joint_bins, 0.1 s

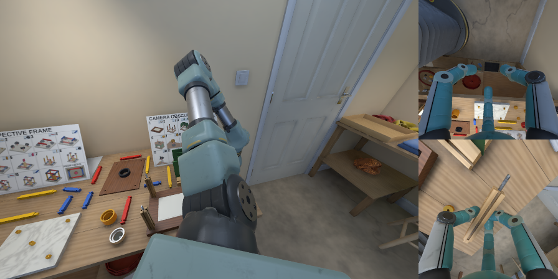R joints -38 127 -87 129 93 49 118, 30 -578 83, 10 -13 -99, -80 -60 0, 10, tips 0 -25 147, 5 4 146, -5 4 146. L joints 86 38 -79 106 -133 122 86, 482 171 182, 0 0 -100, 50 87 0, 49, tips 0 33 147, 28 -16 146, -28 -16 147. Torso joints 328. Base. Head -80 35. Camera 40 -88 620, 14 -81 -57, -98 -17 0

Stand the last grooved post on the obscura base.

140 123 115 128 119 147 99 21 128 128 128 128 128 128 128 128 128 128 128 128 128 128 128 128 88 128 128 128 128 128 128 128 128 128 128 128 128 128 128 128
